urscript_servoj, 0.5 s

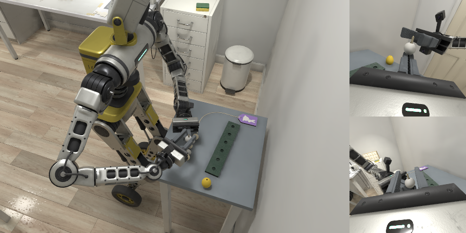R joints -5 65 -23 114 -17 41 -113, 367 -157 170, 32 95 3, 95 -32 2, 37. L joints 17 16 -64 101 -140 -1 -15, 366 -156 119, 43 -90 9, -90 -43 4, 3. Torso joints 420. Base. Camera 534 -743 1021, -23 59 -77, 93 36 0
servoj([-0.0889, 1.1358, -0.3984, 1.9951, -0.3016, 0.7189, -1.9740]) # right
rq_move(170) # right
servoj([0.3032, 0.2830, -1.1176, 1.7661, -2.4355, -0.0252, -0.2695]) # left
rq_move(249) # left
set_torso([0.420])
set_base([0.000, 0.000, 0.0000])

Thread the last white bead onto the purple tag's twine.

servoj([-0.0506, 1.2491, -0.4281, 2.0737, -0.3604, 0.6115, -1.8843]) # right
rq_move(255) # left
set_base([0.000, 0.000, -0.0003])
